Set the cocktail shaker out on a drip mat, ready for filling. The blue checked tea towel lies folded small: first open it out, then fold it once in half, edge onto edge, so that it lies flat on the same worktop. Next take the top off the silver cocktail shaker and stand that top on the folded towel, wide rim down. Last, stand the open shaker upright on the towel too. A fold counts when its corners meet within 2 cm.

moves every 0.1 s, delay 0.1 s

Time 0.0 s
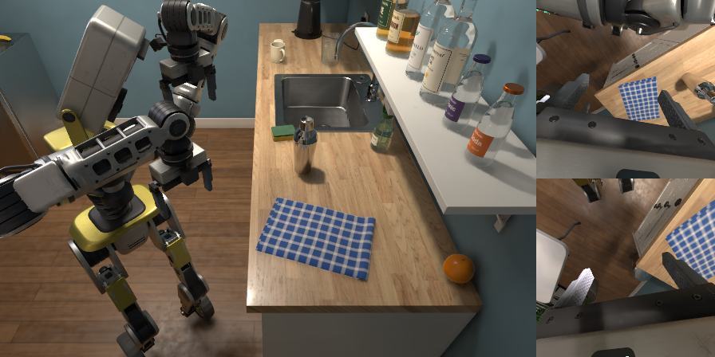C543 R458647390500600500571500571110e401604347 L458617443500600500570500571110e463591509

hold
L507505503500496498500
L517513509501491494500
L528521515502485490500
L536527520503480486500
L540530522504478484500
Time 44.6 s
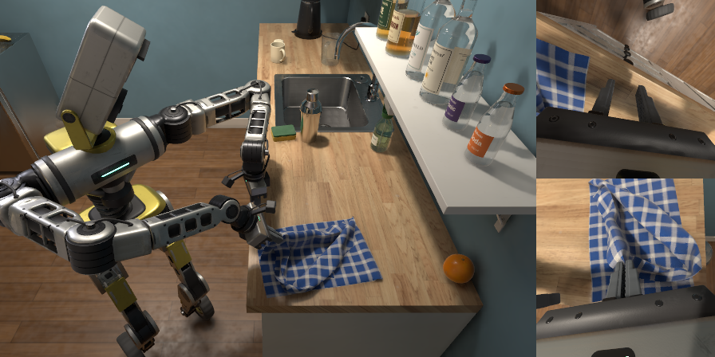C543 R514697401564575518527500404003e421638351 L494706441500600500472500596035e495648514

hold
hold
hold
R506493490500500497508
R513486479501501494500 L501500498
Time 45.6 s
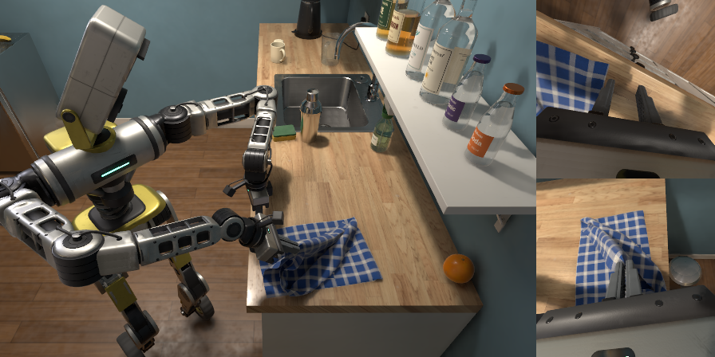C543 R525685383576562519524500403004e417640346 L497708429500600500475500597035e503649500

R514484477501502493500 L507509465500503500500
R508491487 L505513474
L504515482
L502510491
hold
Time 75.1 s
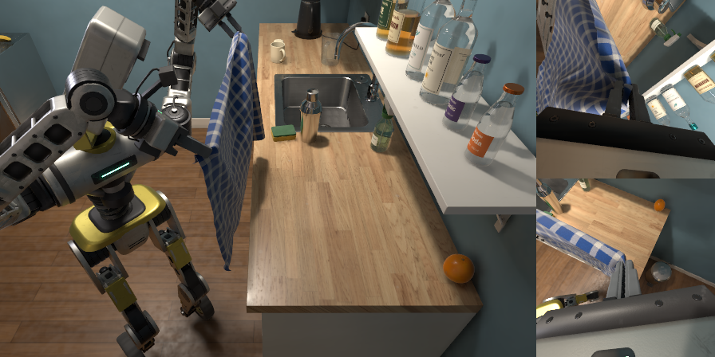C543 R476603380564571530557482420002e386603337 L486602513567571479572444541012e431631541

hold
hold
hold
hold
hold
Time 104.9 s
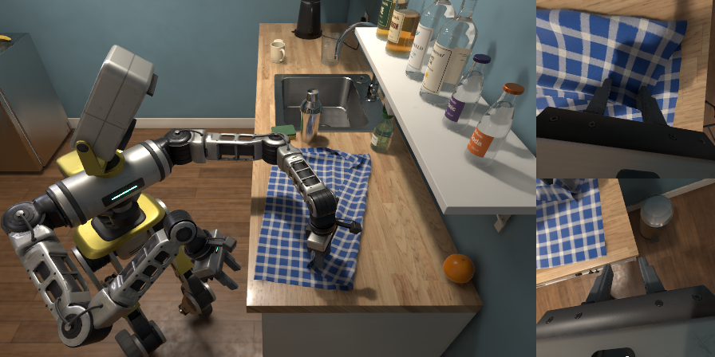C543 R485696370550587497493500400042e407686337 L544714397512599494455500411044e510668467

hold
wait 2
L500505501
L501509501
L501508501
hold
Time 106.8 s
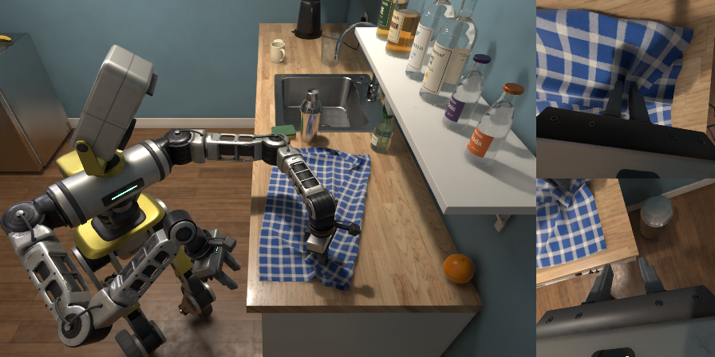C543 R485696371550587497493500400042e407686337 L544716397512599494455500411012e510669467

hold
L499504499
hold
L499503498
hold
hold
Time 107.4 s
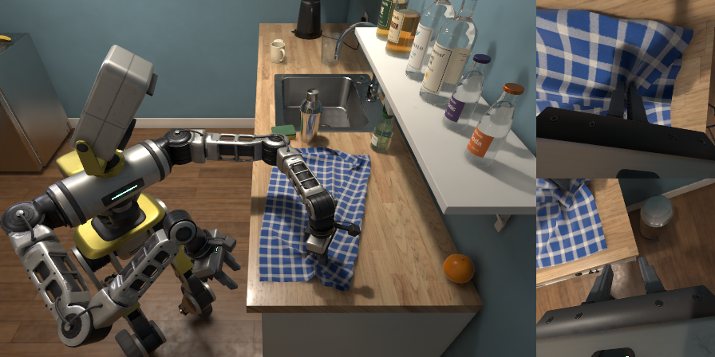C543 R485696371550587497493500400042e407686337 L544716397512599493455500411007e510669467

hold
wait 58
R509504507500499502497
R519508516500498503500
R527512523500497505500
R530514526500496506500
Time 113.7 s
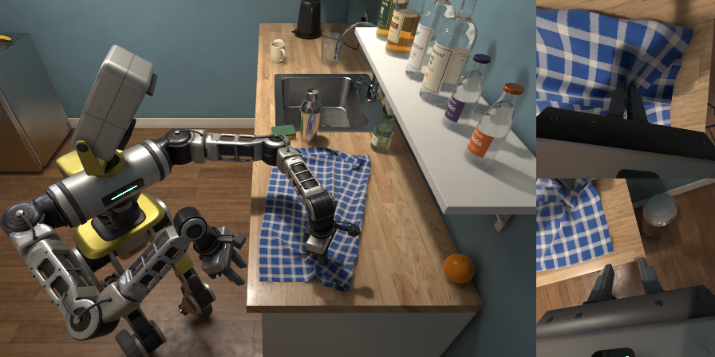C543 R493700378545589498497500400039e413684343 L544716396513599493455500411007e510669467

R532514528500496506500
R531516527500496506500
R525520522500497504500
R518523515500498502500
R509524507
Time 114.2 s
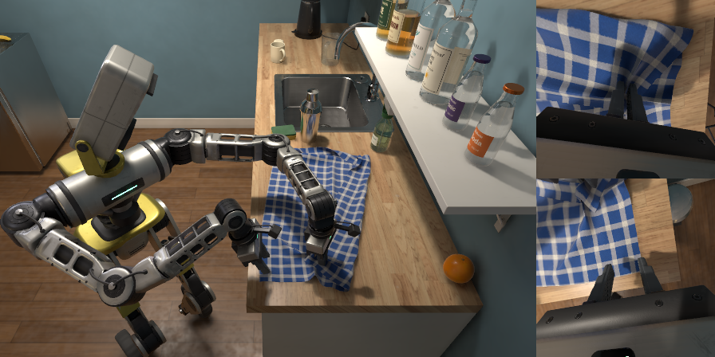C543 R506710389537593500502500400039e424681358 L544716396512599493455500411007e510669467

R503522502
R501514500
hold
hold
hold
R500503499
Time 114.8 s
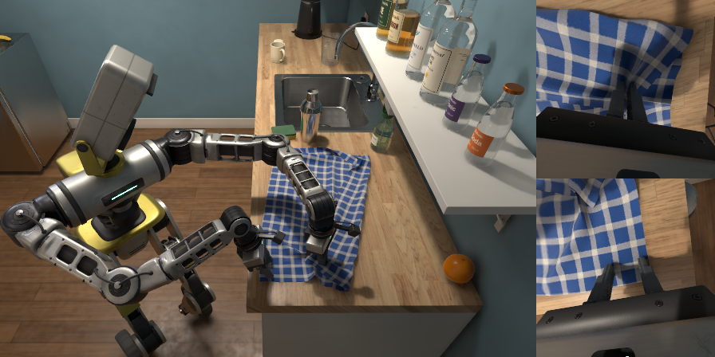C543 R506714389538593500502500400039e423684358 L544716396512599493455500411007e510669467

R500508499
R500510500
R500508500
hold
hold
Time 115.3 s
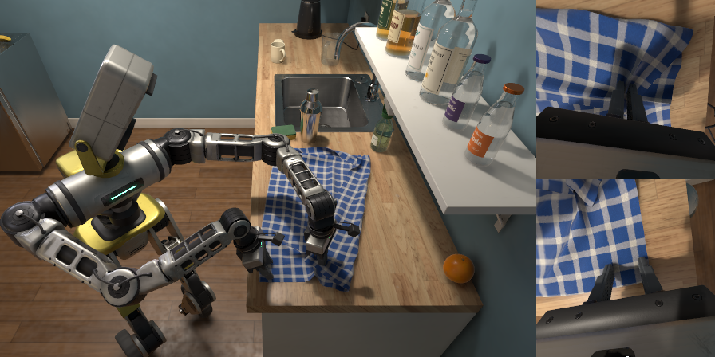C543 R506716389539592500502500400039e423685358 L544716396513599493455500411007e510669467

R500507500
R500506500
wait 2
R500505500
L500502500
hold
L501501499
L501496499
L502490499500500500497
L507485498499500498500
L513484496498500495500
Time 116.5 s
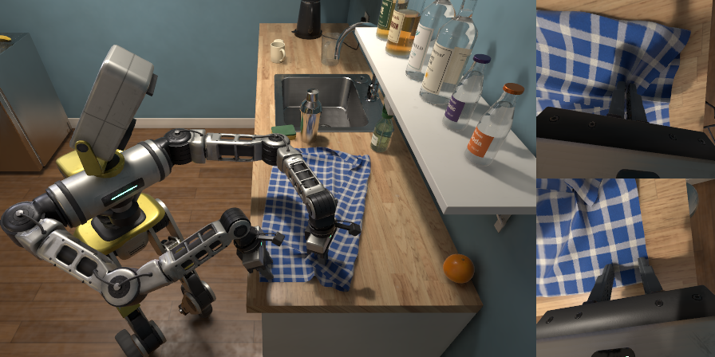C543 R506716389539592500502500400039e423685358 L545712396513599493455500411003e510668466

L518484495497500493500
L521483495496500492500
L522482495496500492508
L523482495496500491500
L523483495496500491500
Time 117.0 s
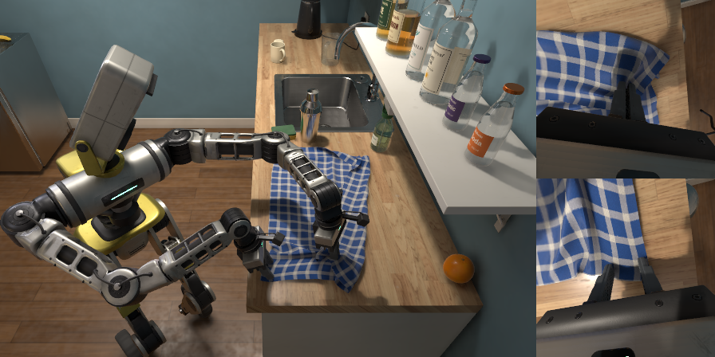C543 R506716389539592501502500400039e423685358 L553705394524596488455500411004e510665465

L521484496496500492500
L511491497498501495500
L504497498499500498500
hold
hold
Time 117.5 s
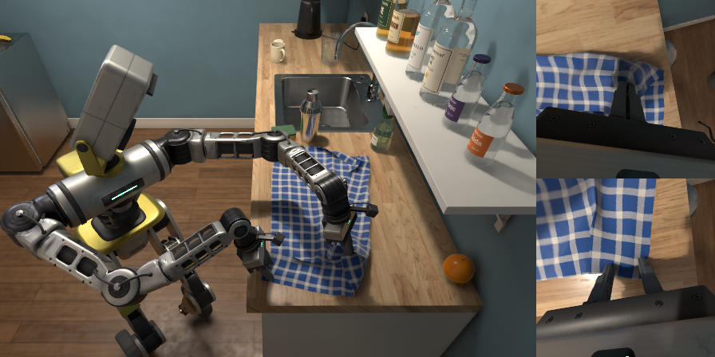C543 R506716389539592501502500400039e423685358 L560699392533593483455500411003e510664464

hold
hold
hold
hold
hold
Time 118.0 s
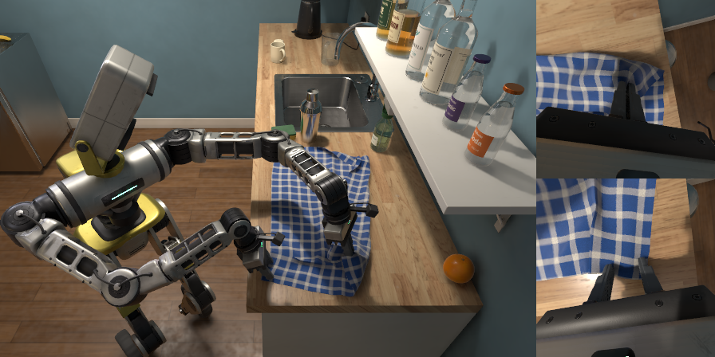C543 R506716389539592501502500400039e423685358 L560699392533593483455500411003e510664464

hold
hold
hold
hold
hold
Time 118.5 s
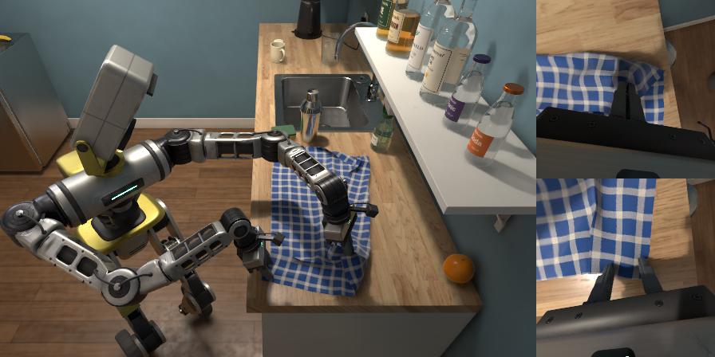C543 R506716389539592501502500400039e423685358 L560699392533593483455500411003e510664464

hold
hold
hold
hold
L501500500500500500490
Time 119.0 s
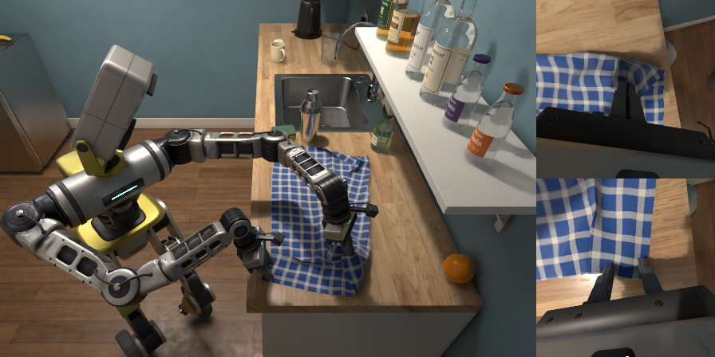C543 R506716389539592501502500400039e423685358 L560699392533593483455500411003e510664464

L503500500499500499500
L514499496496500492500
L526498492492500484500
L535498490489501478500
L538499490488501477500e500508514
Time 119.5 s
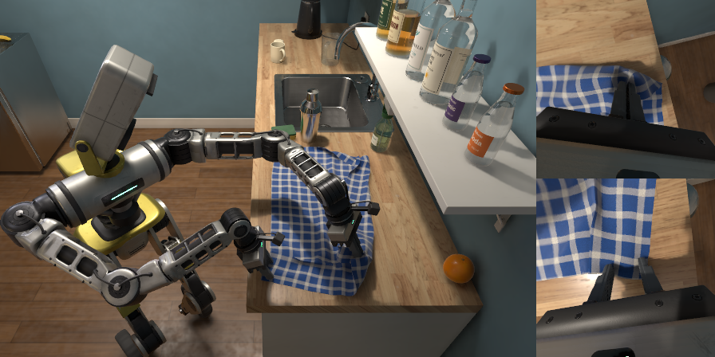C543 R506716389539592501502500400039e423685358 L570698389550583475454500411002e510666467

L535503490489501480500
L532507490491501485500
L529512491494501488500
R499506499 L528514492495500490500
L526516493496500492500
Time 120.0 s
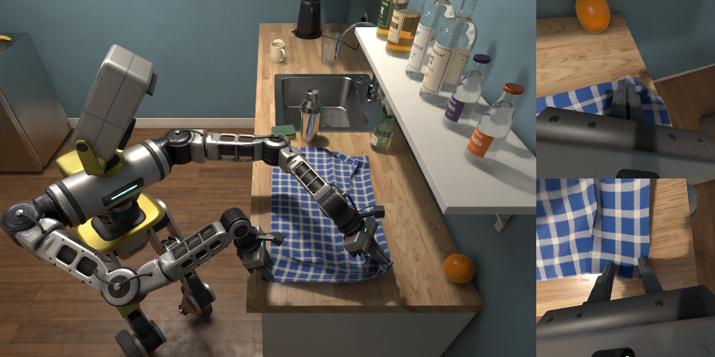C543 R506716389539592501502500400039e423685358 L588703384570561463453500412002e510671466

L526516493496500493500
R499505500 L527516494496500492500
L529515494495499491500
R499506500 L526515494496499492500
L520513494497500494523
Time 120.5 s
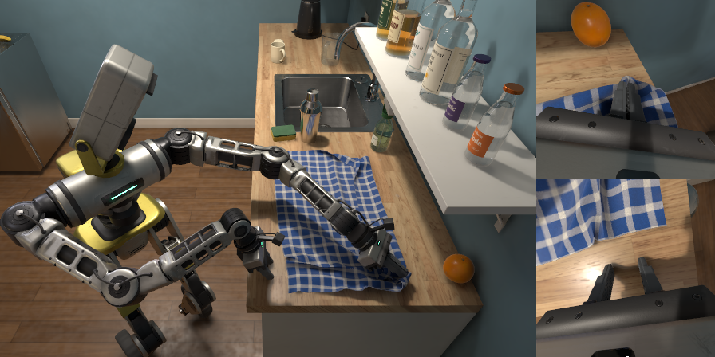C543 R506716389539592501502500400039e423685358 L600711381577548459453500412005e509677457

L511507496
L504502499499500499530
L501496500
L500492500
L497484501
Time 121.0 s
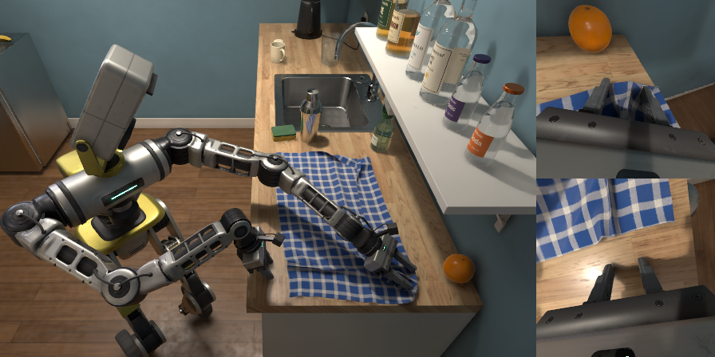C543 R506716389539592501502500400039e423685358 L602710380578546458453500412050e508678454

R499505500500500501500 L493478505500500500490
L488475511501499501500
L484474516502499503500
L478477525503498506500
L474481533504497509500
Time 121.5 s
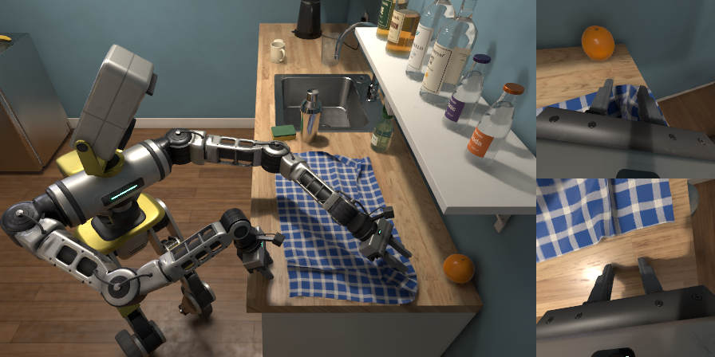C543 R506716389539592501502500400039e423685358 L595698388577550461454500411040e510672468

L471483536504496511500
L470483537505496511500e497485535
Re500500500 L470483537505497510500e495485533
L471484536505497510500
L476487531504497509500
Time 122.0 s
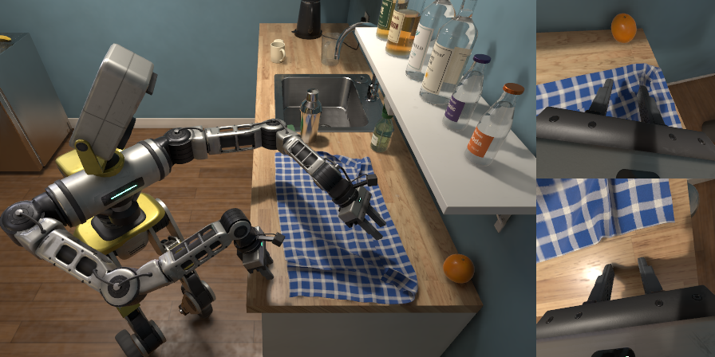C543 R506716389539592501502500400039e423685358 L579688407569566470460500408040e508665486

L481490523503498507500
L489495513502499505500
hold
hold
hold
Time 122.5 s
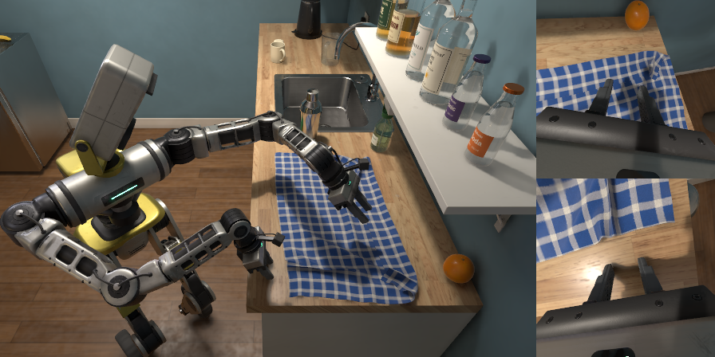C543 R506716389539592501502500400039e423684358 L574685413565571473462500407040e507664491

hold
hold
hold
L501501499
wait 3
R503495499 L507507490500501500503
R509487498 L514513479500502500500
